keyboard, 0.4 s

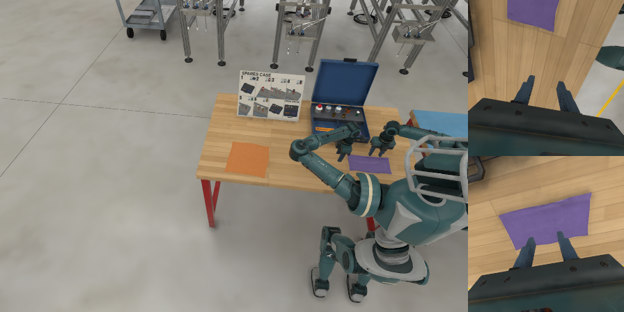R 803 1176 940, 0 100 0, 99 0 -13, 44. L 579 1145 902, 0 100 0, -13 0 -99, 45. Base. Camera 1272, 0 79 62, 100 0 0

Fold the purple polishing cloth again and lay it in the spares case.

R> f14 s2 z4
